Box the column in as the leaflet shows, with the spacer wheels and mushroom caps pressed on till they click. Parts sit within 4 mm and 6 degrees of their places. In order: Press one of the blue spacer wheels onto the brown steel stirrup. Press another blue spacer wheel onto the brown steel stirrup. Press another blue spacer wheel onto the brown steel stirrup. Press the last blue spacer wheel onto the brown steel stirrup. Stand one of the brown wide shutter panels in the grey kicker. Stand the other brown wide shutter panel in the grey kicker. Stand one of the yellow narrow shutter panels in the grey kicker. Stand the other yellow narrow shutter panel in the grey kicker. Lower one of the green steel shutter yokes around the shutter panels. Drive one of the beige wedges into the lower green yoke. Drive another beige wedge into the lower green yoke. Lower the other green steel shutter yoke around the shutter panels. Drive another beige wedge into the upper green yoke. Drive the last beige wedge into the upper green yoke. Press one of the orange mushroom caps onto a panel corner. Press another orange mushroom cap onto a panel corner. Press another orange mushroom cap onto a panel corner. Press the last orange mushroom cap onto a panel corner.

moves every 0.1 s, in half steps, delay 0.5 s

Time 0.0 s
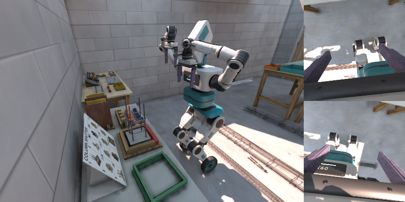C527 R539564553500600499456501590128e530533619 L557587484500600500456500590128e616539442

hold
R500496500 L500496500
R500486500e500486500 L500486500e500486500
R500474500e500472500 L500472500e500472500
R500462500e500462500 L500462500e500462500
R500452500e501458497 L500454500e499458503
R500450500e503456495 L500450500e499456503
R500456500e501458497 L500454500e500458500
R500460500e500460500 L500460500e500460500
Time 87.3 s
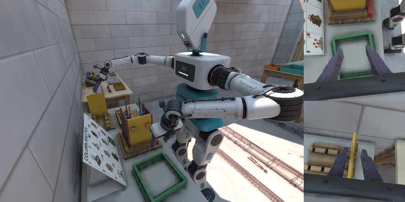C527 R369614534446581477461500592036e479552560 L505625380480590538588500547060e590550336

R498514501
hold
hold
hold
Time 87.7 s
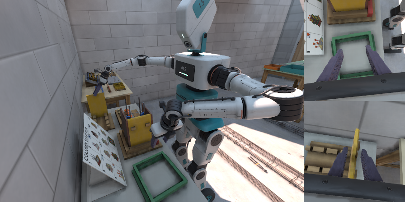C527 R369624532446581476460500592036e478557559 L505625380480591538588500547060e590550336

hold
hold
hold
R502484499
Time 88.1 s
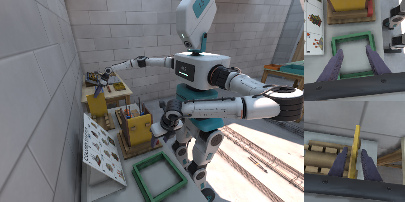C527 R369626533446581476460500592021e478558559 L505625380480591538588500547060e590550336

R502464499e502476506 Le500502500
R501444497
R504432499
R521420508
R543414522
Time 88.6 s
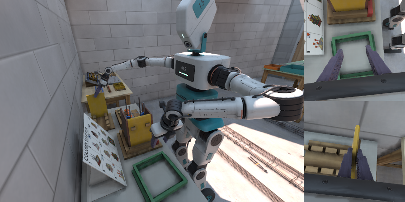C527 R369626533446581477460500592012e478557559 L505625380480591538588500547060e590550336

R571440536
R594472543e574488598
R607494543e584508597
R610500533e586522583
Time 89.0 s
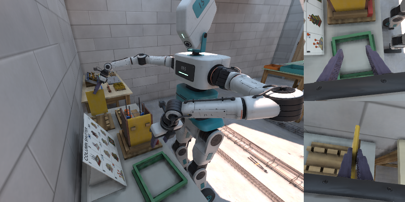C527 R370614532446581477460500592012e480550563 L505625380480591538588500547060e590551336

R611502510
R610504483499500496500
R600506452
R588506427
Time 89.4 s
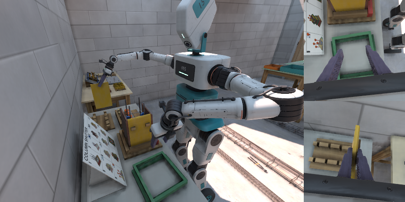C527 R387603540445581477460499592012e497547583 L505625380480590538588500547060e590551336

R577508414
R573506409
R575502408
R578500409
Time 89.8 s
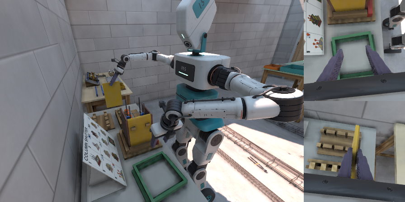C527 R411604540446581477461500592012e512554594 L505625380480590538588500547060e590551336

R576500406498498501500
R575504402e450462462
R572510399499490498500
R569516397499484498500
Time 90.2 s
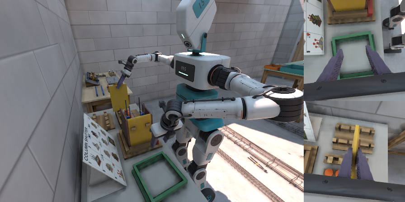C527 R428605521446581477461500592012e511553593 L505625380480591538588500547060e590551336

R562520402499484498500
R553516411500486500500e440474427
R536512429e452474431
R520508451
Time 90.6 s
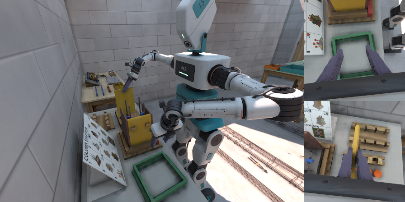C527 R444606499446581476460500592012e500546585 L505625380480591537588500547060e590551336

R509504476
hold
hold
hold
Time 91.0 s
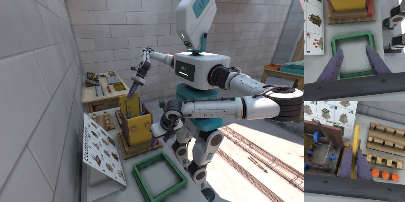C527 R456610479449581471450500587012e486540570 L505625380480591537588500547060e590551336

hold
hold
hold
R499498503
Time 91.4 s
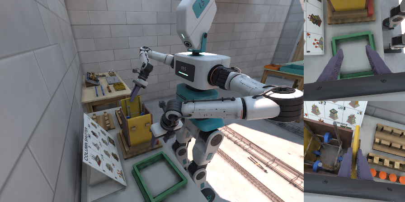C527 R458611474449581471450500587012e484540566 L505625380480591537588500547060e590551336

hold
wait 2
R503508491
R505518484498500501500
R503516484
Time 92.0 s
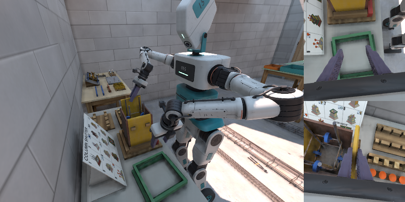C527 R458611474449581471450500587012e484540566 L505625380480590538588500547060e590551336

R502506487
R501500489
R501500489
R501500491500504500500
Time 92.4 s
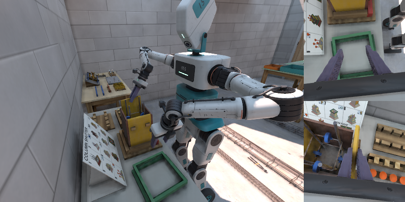C527 R458613472449581470450500587012e483540564 L505625380480591537588500547060e590551336

R502498493500508500500
R503496495500510500500
R503498495501512502500
R503500495499512503500
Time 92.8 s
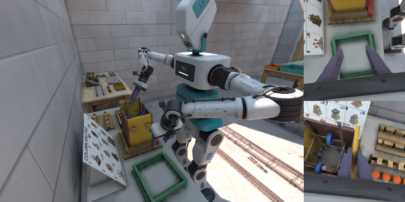C527 R458615470449581470450501587012e481541561 L505625380480591537588500547060e590551336

R503502497498508501500
R502510499498504501500
R503522501e497504490
R501532502e496508489
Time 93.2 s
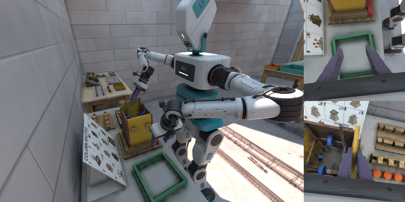C527 R459615468447581475457500590012e479540556 L505625380480591537588500547060e590551336

R500536500502500499500e492518490
R501532502
R503524501
R503512501
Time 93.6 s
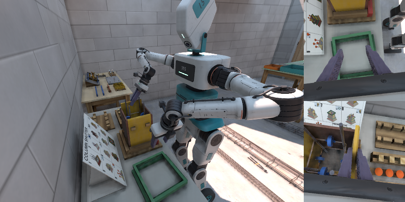C527 R459617468445580476461501592012e477541553 L505625380480591537588500547060e590551336

R501502502
hold
hold
R500502500502500499514
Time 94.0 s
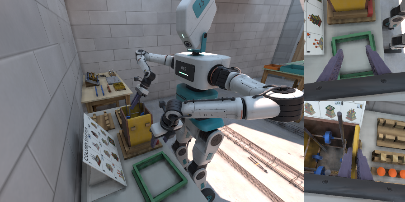C527 R459625468446580476461501592012e476545552 L505625380480591537588500547060e590551336

R500502500502500499513
R500500500
hold
hold
